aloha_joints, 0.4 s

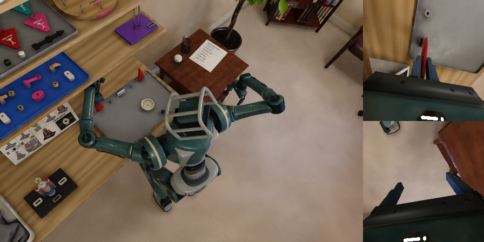R joints 43 137 -68 126 111 -62 90, 169 -518 74, 0 0 -100, 99 -17 0, 110. L joints 91 50 -76 83 -92 105 -43, 520 311 134, 0 0 -100, -97 -25 0, 13. Torso joints 221. Base. Camera -331 508 1553, 31 -36 -88, -54 -83 15
[1.587, 0.866, -1.318, 1.448, -1.598, 1.835, -0.742, 0.12, 0.759, 2.395, -1.182, 2.197, 1.939, -1.079, 1.571, 1.00, 0.221, 0.000, 0.000, 0.000]

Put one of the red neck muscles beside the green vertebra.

[1.528, 1.246, -1.222, 1.882, -1.458, 1.776, -0.333, 0.00, 0.759, 2.395, -1.182, 2.198, 1.939, -1.079, 1.570, 1.00, 0.221, 0.000, 0.000, 0.000]
